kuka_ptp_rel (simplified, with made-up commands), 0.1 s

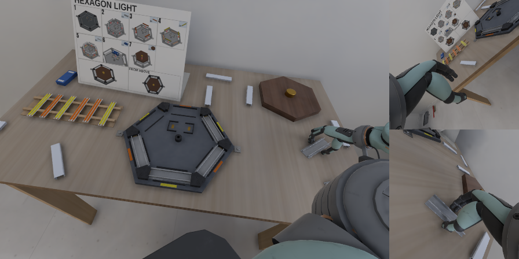R joints 94 143 -136 109 156 -22 -68, 218 -583 14, 5 0 -100, 100 3 5, 36, tips 12 14 105, 18 63 106, 3 64 105. L joints 14 60 23 138 115 -113 50, 371 300 171, 4 -2 -100, -87 50 -5, 41, tips 12 -12 104, 18 -66 106, 4 -66 105. Torso joints 228. Base. Head -28 45. Camera 136 -39 495, 52 -33 -79, -46 -88 7

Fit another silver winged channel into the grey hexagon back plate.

R: GRIP(15.9)
R: SET_thumb({thumb_x 0.1, thumb_y 1.8, thumb_z 0.1})
R: SET_index({index_x 0.0, index_y 3.0, index_z 0.1})
R: SET_middle({middle_x 0.0, middle_y -1.5, middle_z 0.0})
L: GRIP(41.9)
